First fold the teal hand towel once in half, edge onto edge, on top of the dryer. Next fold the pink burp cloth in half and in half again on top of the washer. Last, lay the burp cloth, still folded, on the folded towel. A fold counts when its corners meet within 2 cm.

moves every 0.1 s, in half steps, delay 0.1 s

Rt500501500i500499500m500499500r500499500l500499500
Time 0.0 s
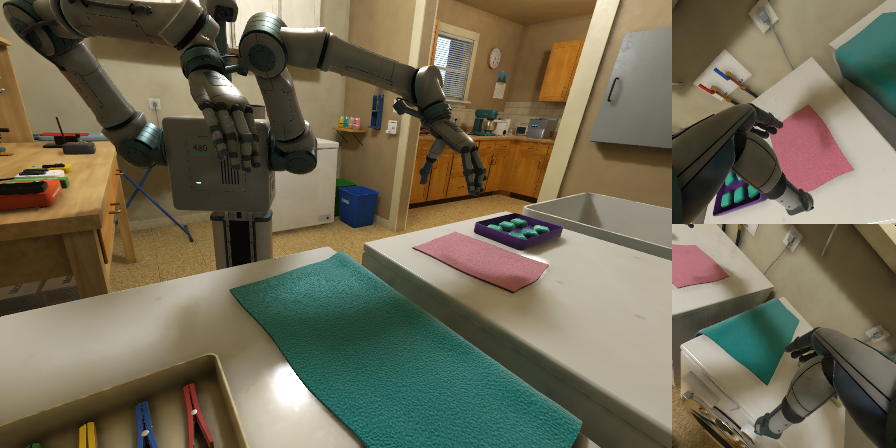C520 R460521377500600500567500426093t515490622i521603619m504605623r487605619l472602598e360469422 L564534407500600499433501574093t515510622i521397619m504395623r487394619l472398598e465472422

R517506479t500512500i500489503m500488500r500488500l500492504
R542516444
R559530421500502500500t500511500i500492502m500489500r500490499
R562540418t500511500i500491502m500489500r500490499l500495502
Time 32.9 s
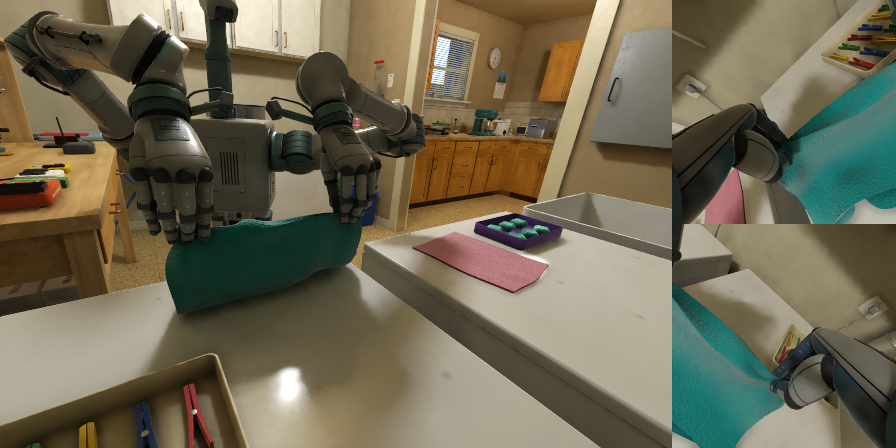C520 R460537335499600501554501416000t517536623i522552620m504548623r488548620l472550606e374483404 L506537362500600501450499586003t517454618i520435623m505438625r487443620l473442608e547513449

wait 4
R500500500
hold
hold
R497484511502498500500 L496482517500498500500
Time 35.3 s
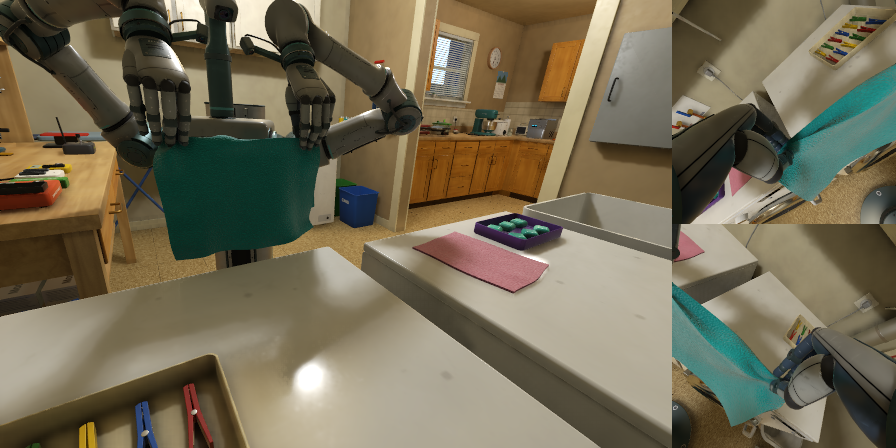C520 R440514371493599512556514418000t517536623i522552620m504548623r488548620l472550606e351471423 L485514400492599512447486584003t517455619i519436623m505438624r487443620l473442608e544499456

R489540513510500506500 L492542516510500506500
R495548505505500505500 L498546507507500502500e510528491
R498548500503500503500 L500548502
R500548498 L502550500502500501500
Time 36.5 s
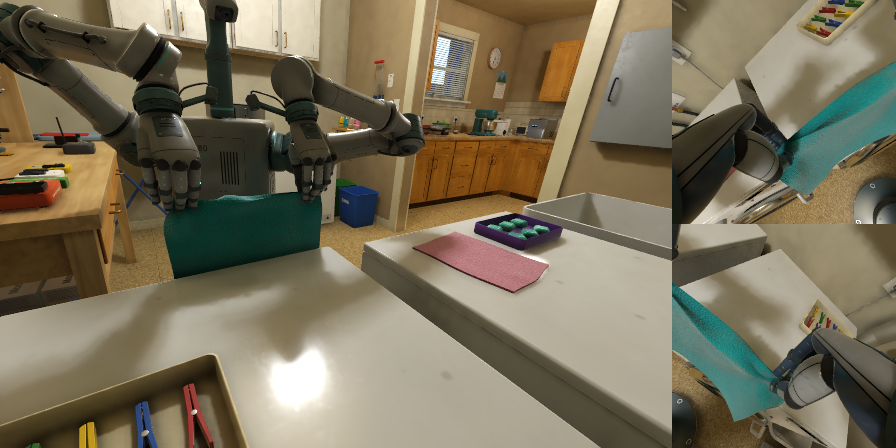C520 R444539366490598515556518419000t517536623i522552620m504548622r488548620l472550606e354478412 L489539395490598515447482583003t516455619i518436623m505438624r487443620l473443607e549514456

R533508442490500494500 L535508444490500494500
R533506442490500494500 L533506442490500494500
R533504442490500494500 L533504442490500494500
R533502442492500494500 L535502442491500496500
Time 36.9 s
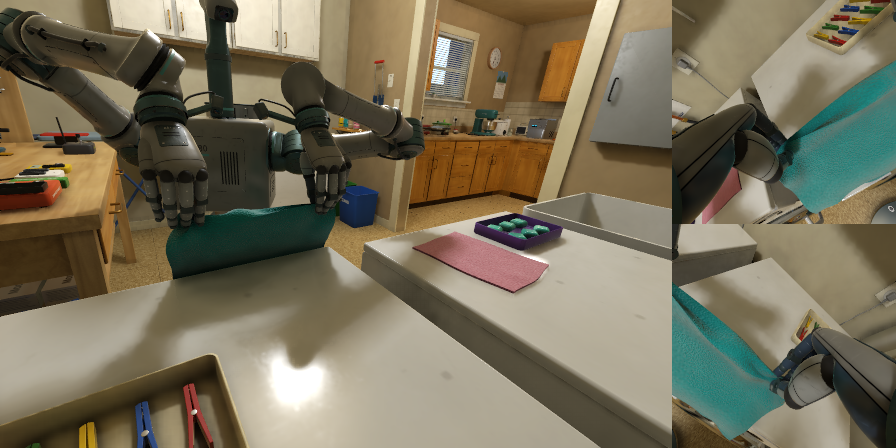C520 R451541354494599509556511418000t517536623i522552620m504548622r488548620l472550606e361481407 L496541383494599509447489584003t516455619i518436623m505438625r487443620l473443607e549515454

R533502442493500496500e541514482 L535502444491500496500
R530502447493500496500 L532502449493500496500
R529500451 L529502451495500497500
R524502457495500497500 L526500456495500497500
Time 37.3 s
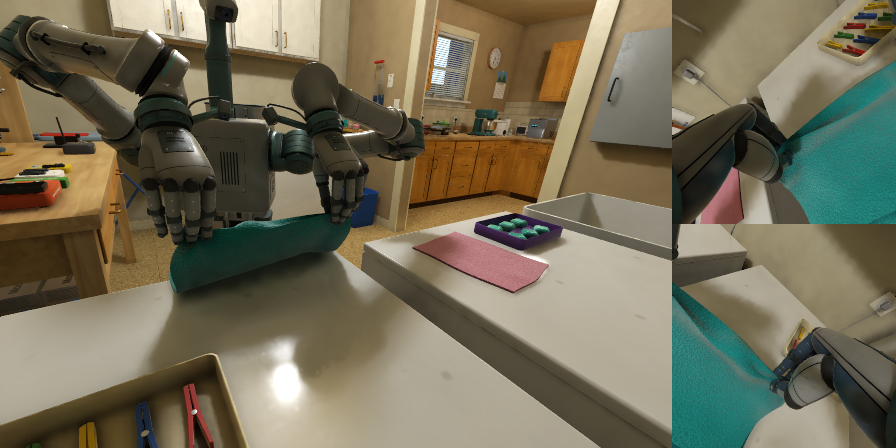C520 R458541342498600504557505418000t517536623i522553620m504548623r488548620l472550606e369484403 L503541371497600504447495584003t516454618i518435623m505438625r487443620l473443607e548515452

R521502462 L523500461495500497500
R513500476 L515502476
R504500493
R500500500498500499500
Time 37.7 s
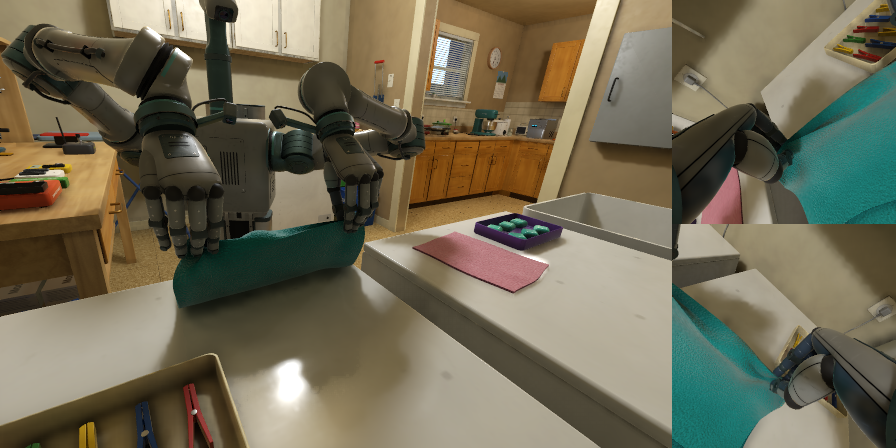C520 R463541334499600503557503418000t517536623i522553621m504548623r488548620l472550606e375488400 L508541363499600502447498585003t516454618i518435623m505438625r487443620l473443607e548514450

hold
hold
hold
R494486508 L494486510
